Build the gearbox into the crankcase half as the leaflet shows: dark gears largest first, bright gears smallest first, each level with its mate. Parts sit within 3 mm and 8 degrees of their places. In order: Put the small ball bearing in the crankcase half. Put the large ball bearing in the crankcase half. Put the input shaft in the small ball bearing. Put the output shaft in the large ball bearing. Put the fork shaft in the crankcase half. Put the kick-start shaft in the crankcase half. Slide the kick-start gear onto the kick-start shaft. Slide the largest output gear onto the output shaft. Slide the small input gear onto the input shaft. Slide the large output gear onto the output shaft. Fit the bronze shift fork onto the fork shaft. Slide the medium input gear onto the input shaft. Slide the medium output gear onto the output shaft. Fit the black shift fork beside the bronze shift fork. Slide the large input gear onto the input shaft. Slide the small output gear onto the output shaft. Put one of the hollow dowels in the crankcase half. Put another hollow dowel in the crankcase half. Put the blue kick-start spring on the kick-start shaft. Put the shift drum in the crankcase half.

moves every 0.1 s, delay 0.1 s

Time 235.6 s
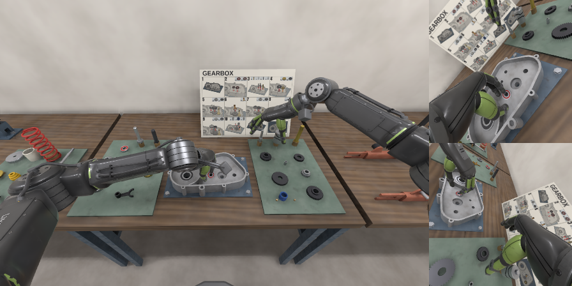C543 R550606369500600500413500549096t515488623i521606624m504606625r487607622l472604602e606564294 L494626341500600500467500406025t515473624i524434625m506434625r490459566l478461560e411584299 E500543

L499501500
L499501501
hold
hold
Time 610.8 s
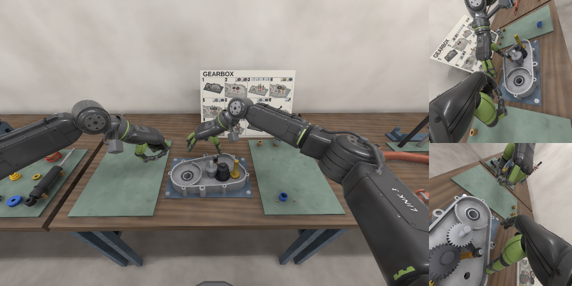C543 R490619366494599508400493507096t516488623i523606624m506604625r490540566l479539559e570571311 L452607344500600500419500441000t518466607i519445607m506456568r490459561l479459555e379564278 E500543

hold
hold
hold
hold
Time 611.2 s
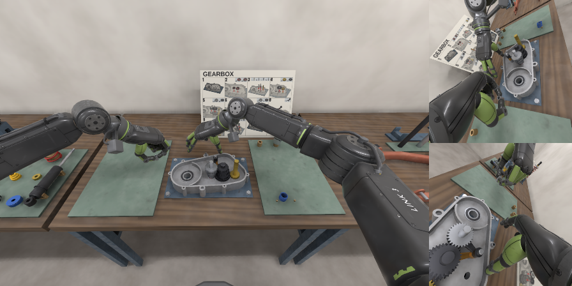C543 R490619366494599508400493507096t515488623i524606624m507606625r490540566l479539559e570571311 L452607344500600500419500441000t518466607i519445607m506456568r490459561l479459555e379564278 E500543

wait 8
Lt500498499i500502500
hold
hold
hold
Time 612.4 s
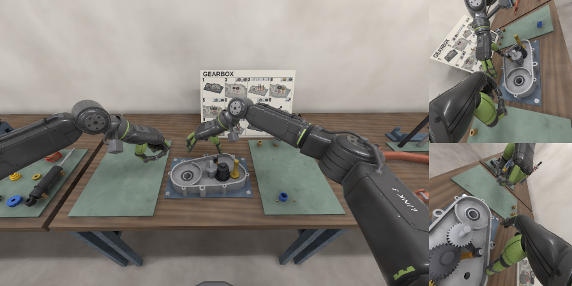C543 R490619366494599508400493507096t515488623i524606624m507606625r490540566l479539559e570571311 L452607344500600500419500441000t518465606i519444608m506456568r490459561l479459555e379564278 E500543

hold
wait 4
R504490499500502500500t500504501i500496501m500496500
R507481498500505500500t500509502m500498500
R511471497500507500500t500512503i500495502m500496501r500500497l500500498
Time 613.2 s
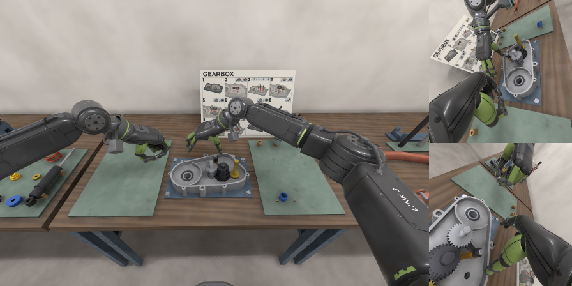C543 R490617366494599508401493508096t516489623i524605625m507606625r490540566l479539559e571570311 L452607344500600499419500441000t518465606i519444608m506456568r490459561l479459555e379564278 E500543

R514467495499509500500t499507500i500494500m500495500r501500500l500500501
R517471493499512500500i500495500r500500501l500500501
R520482490499513500500t500502499i500492499m500491500
R523490487499514500500t500504500i500496500m500495500e529488489
